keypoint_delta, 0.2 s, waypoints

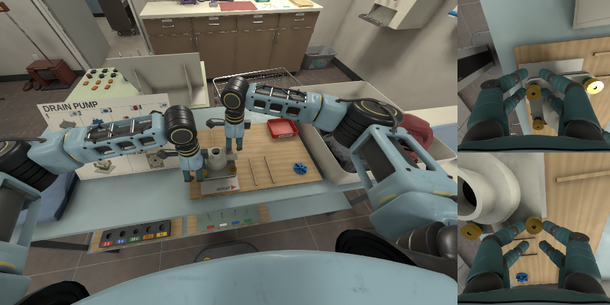R 18 463 365, 0 100 0, -3 0 100, 23, tips 18 -19 132, 19 20 132, -19 17 131, -19 -16 131. L -107 463 246, 0 100 0, -3 0 100, 16, tips 19 15 131, 19 -16 131, -19 -20 132, -19 20 132. Base. Head -9 54. Camera 583, 0 82 58, 100 0 0

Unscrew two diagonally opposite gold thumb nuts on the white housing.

R500500501499501515500501485t500508496i500486494m500489495r500511495 L499500500501501491501501509t500495496i500511494m500515493r500485493
